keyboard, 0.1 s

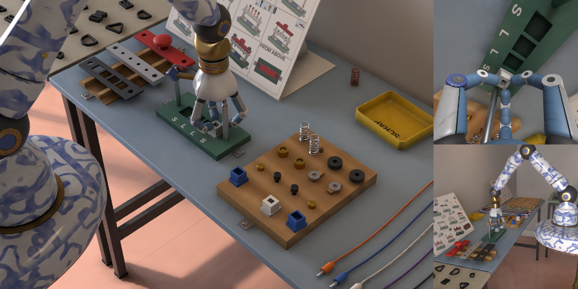R -42 953 1110, 0 100 -1, 74 1 68, 22, tips 0 -21 132, 15 8 132, -17 9 132. Base. Camera 988, -3 67 74, 100 5 0

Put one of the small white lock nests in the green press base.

> x15
